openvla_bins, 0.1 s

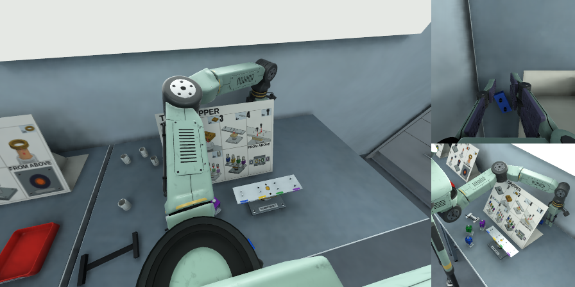R 183 -111 725, 0 67 75, 21 73 -65, 28. Base. Head -12 48. Camera 547, 0 -67 -74

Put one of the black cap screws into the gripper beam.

117 130 128 128 128 128 59 128 128 128 128 128
